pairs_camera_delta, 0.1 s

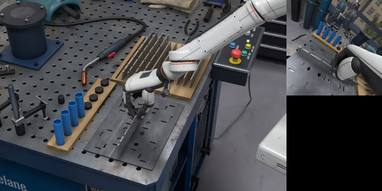R -19 64 1610, -5 77 64, -92 -28 26, 0, tips 21 56 176, 34 76 178, 9 76 178, -14 61 80, -31 59 72. Base. Camera 1129, 0 -77 -63

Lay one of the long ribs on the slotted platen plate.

position x=+0 y=+2 z=+2 rotation rx=+0.0 ry=-0.1 rz=+0.1 thumb thumb_x=+3 thumb_y=+26 thumb_z=-11 index index_x=-3 index_y=-13 index_z=-5 middle middle_x=-1 middle_y=-12 middle_z=-6 ring ring_x=+0 ring_y=+0 ring_z=+0 little little_x=+1 little_y=-1 little_z=+1 | base forward=+0 left=+0 turn_left=+0.0
